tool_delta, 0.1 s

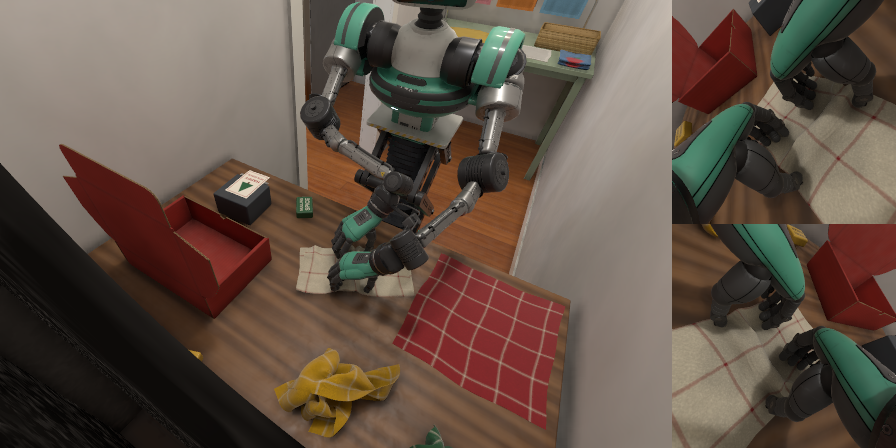R 77 679 576, -1 100 0, -91 -1 -41, 51, tips 15 14 124, 21 80 125, 4 81 125, -13 81 122, -27 82 109. L 69 679 483, -1 100 0, 91 0 -41, 51, tips 15 -13 124, 21 -80 125, 4 -80 125, -13 -81 121, -28 -83 109. Base. Camera 694, 3 70 71, 100 -4 0

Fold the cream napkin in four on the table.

R500500503500500500496t501504500i500497500m500498500r500497500l500498500 L500500502500500500496t500496500i500502500m500502500r500503500l500503500 B500500500
